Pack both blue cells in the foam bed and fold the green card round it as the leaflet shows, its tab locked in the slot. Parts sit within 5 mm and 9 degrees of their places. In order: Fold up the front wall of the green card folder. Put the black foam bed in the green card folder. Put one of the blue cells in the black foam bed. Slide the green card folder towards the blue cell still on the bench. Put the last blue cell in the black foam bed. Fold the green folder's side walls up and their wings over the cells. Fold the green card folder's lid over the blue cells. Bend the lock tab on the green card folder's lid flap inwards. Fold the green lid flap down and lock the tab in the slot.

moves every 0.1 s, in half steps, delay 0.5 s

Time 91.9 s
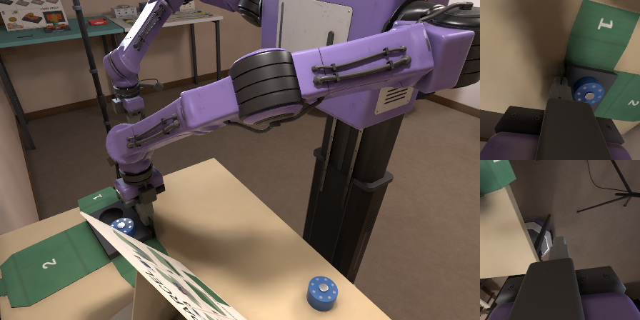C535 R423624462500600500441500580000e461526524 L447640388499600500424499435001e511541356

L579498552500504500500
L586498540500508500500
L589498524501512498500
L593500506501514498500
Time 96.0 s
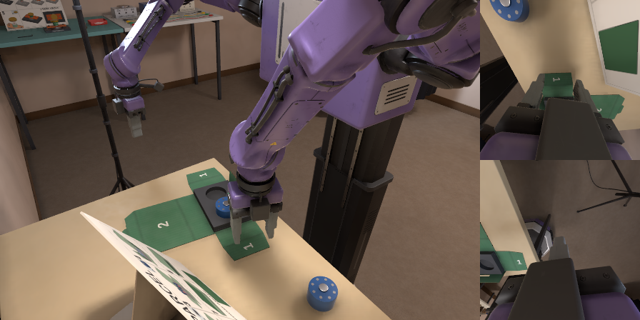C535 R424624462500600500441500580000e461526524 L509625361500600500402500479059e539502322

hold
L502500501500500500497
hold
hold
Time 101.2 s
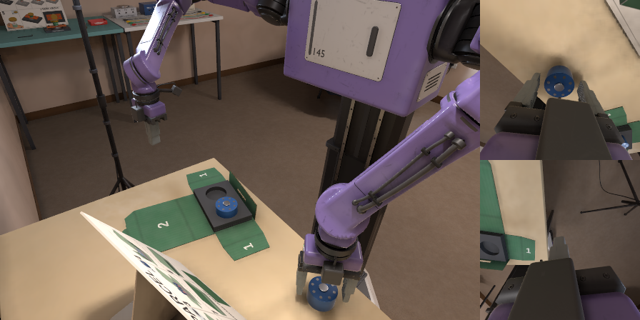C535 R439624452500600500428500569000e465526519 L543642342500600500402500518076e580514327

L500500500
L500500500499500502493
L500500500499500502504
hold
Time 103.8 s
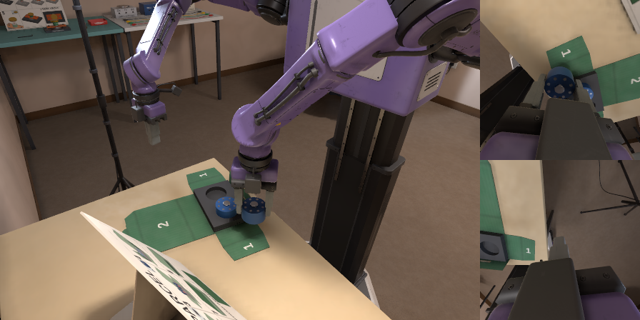C535 R439624452500600500428500569000e465525519 L509628387501600499401501513055e554512349

L452500560e483564530
L471500535501498503500
L487500514
L494498504e498512499
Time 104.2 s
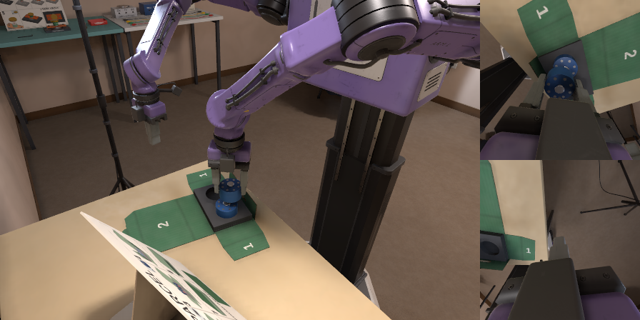C535 R439624452500600500428500569000e465525519 L497629404501600500401501512055e545520361

L498500499500500500500e501512498
hold
hold
hold
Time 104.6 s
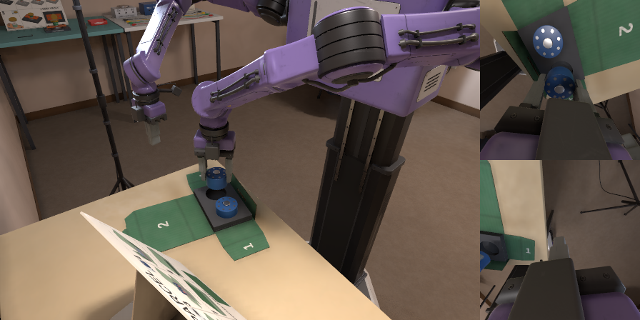C535 R439624452500600500428500569000e465526519 L487629417500600500401500510055e541531368

hold
L501514498e501518498
L501530498e500536500
L501540498e502542501
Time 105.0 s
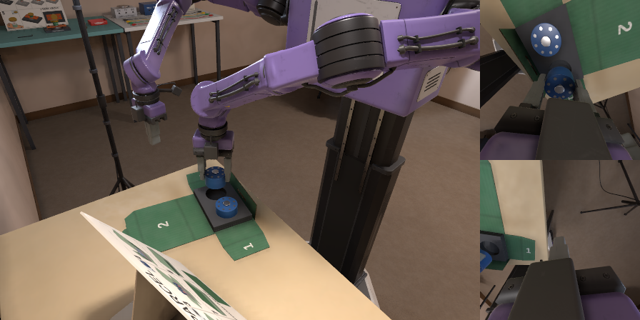C535 R439624452500600500428500569000e465526519 L486629417500600500401500510055e541533368

L499536497e501542503
L500530500e504536499
L500526500e504532499
L502522501
L501520498
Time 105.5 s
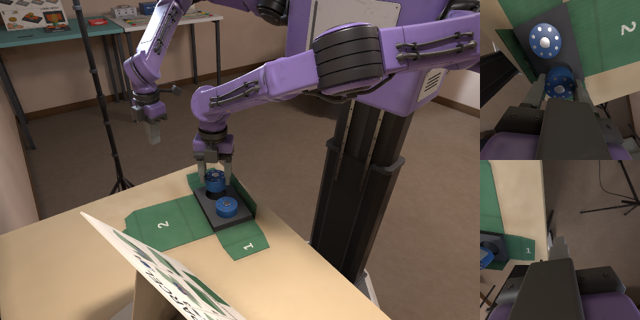C535 R439624452500600500428500569000e465526519 L486633417501600500401501510055e541536368

L501514498
hold
hold
hold
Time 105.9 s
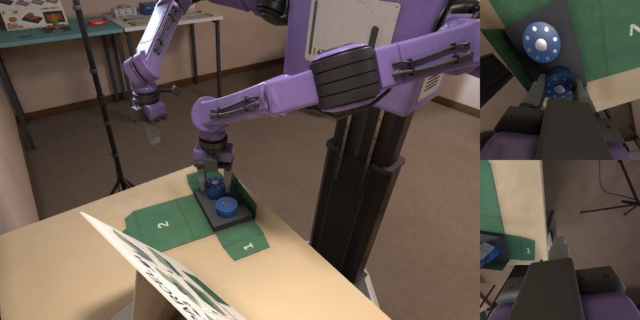C535 R439624452500600500428500569000e465526519 L486639417500600500401500510055e542543368

L500500500500500500515
L500500500500500500514
hold
hold
hold
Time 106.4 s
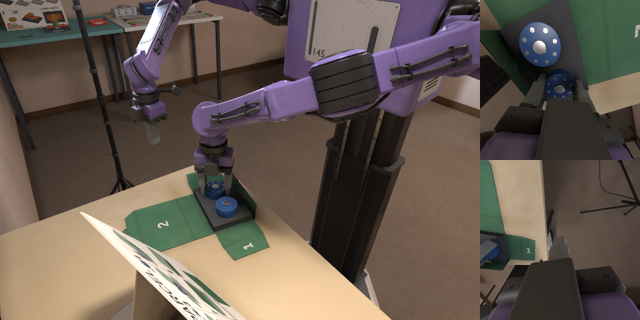C535 R439624452500600500428500569000e465526519 L486641416500600500401500510055e542545369

hold
R535508501500514500500 L504462493500504500500
R571516503500526500500 L510428482500510500500
R597522506500534500500 L522428461500522500500
R604522506499536502500 L536456445500534500500
R602530505500536500500 L540484431500540500500
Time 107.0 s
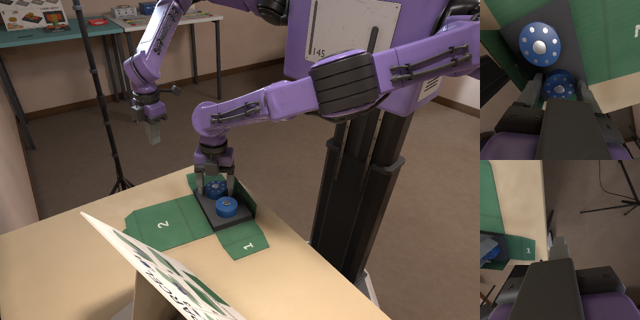C535 R439624452500600500428500569000e465526519 L486641416500600500401500510069e542545369

R598538504500534500500 L542496427500542500460
R589556505500524500500e482504473 L539500429499542497460
R575564504500516500500 L538500431499542497460
R549550504 L540500433501542498471
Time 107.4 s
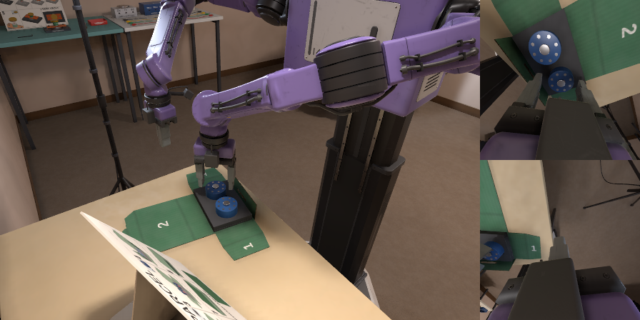C535 R449626453500600500437500578000e467527522 L488632414500600500401500516069e543538363

R523524499 L540500433500542500473
L536500436500542500500
L536500438498542499500
L535502440498540499500
